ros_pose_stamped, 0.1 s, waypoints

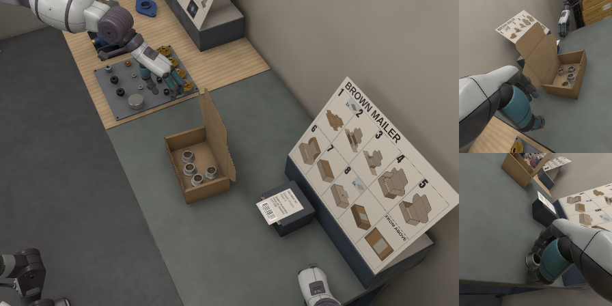R 854 -532 24, 24 4 -97, 31 94 11, 40, tips 20 26 153, 30 86 154, 5 87 154. L 740 205 157, 8 -10 -99, -65 75 -13, 48, tips 21 -23 153, 30 -92 155, 6 -93 155. Base. Camera 488 -785 1201, 26 53 -81, 90 -44 0
right_pose: {position: {x: 0.8542, y: -0.5319, z: 0.0244}, orientation: {x: 0.165, y: 0.979, z: 0.037, w: 0.115}}
right_gripper: {position: 0.0398}
right_thumb: {thumb_x: 0.0200, thumb_y: 0.0263, thumb_z: 0.1530}
right_index: {index_x: 0.0303, index_y: 0.0862, index_z: 0.1542}
right_middle: {middle_x: 0.0053, middle_y: 0.0868, middle_z: 0.1540}
left_pose: {position: {x: 0.7399, y: 0.2051, z: 0.1574}, orientation: {x: -0.349, y: 0.935, z: -0.060, w: 0.022}}
left_gripper: {position: 0.0484}
left_thumb: {thumb_x: 0.0215, thumb_y: -0.0234, thumb_z: 0.1534}
left_index: {index_x: 0.0298, index_y: -0.0919, index_z: 0.1547}
left_middle: {middle_x: 0.0061, middle_y: -0.0927, middle_z: 0.1545}
base: {forward: 0.0000, left: 0.0000, turn_left: 0.000}

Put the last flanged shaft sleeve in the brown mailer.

right_pose: {position: {x: 0.8542, y: -0.5312, z: 0.0218}, orientation: {x: 0.165, y: 0.979, z: 0.040, w: 0.115}}
right_gripper: {position: 0.0331}
right_thumb: {thumb_x: 0.0216, thumb_y: 0.0301, thumb_z: 0.1530}
right_index: {index_x: 0.0303, index_y: 0.0841, index_z: 0.1541}
right_middle: {middle_x: 0.0053, middle_y: 0.0830, middle_z: 0.1540}
left_pose: {position: {x: 0.7406, y: 0.2049, z: 0.1568}, orientation: {x: -0.349, y: 0.935, z: -0.060, w: 0.022}}
left_gripper: {position: 0.0487}
left_thumb: {thumb_x: 0.0214, thumb_y: -0.0230, thumb_z: 0.1534}
left_index: {index_x: 0.0297, index_y: -0.0920, index_z: 0.1547}
left_middle: {middle_x: 0.0060, middle_y: -0.0920, middle_z: 0.1545}
base: {forward: 0.0003, left: -0.0005, turn_left: 0.000}
